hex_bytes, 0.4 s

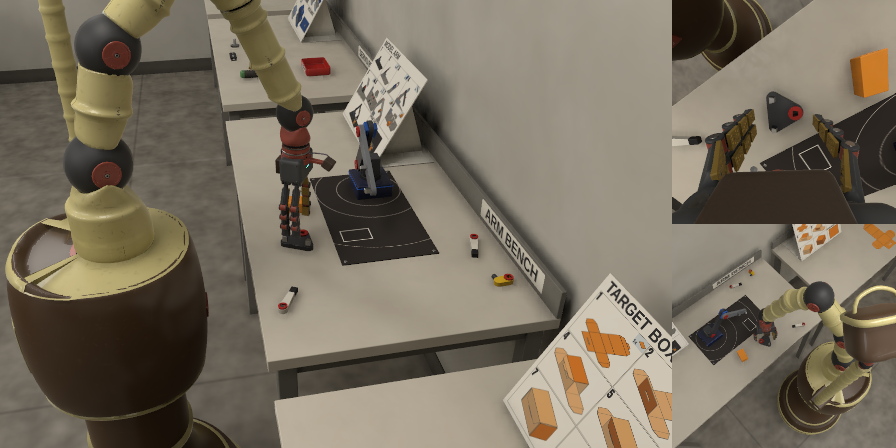R -91 836 1353, 0 100 -1, 30 1 95, 92. Base. Camera 901, 0 53 85, 100 0 0

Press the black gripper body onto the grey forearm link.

7F78188788008008004D9800800800
